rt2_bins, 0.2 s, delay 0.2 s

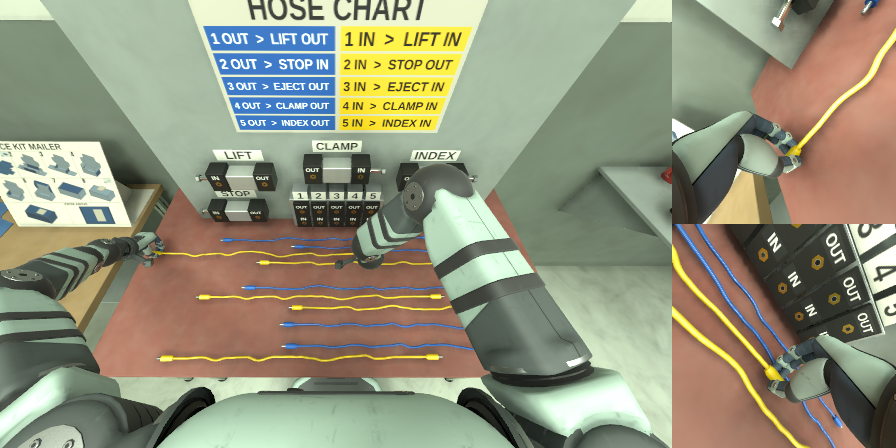R 518 -90 839, 3 -12 -99, 100 0 3, 9, tips 10 27 105, 20 49 105, 5 49 105, -8 34 53. L 520 593 838, 2 12 -99, -100 0 -2, 8, tips 12 -27 105, 20 -47 106, 6 -48 105, -8 -34 53. Base. Head 0 54. Camera 131 4 1545, 58 0 -81, 0 -100 0

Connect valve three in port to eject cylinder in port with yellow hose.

0 128 128 128 128 128 128 255 128 127 129 128 128 128 128 128 128 128 128 127 128 128 128 128 128 128 255 128 128 128 128 129 127 128 129 127 128 128 127 128 128 128 128 128
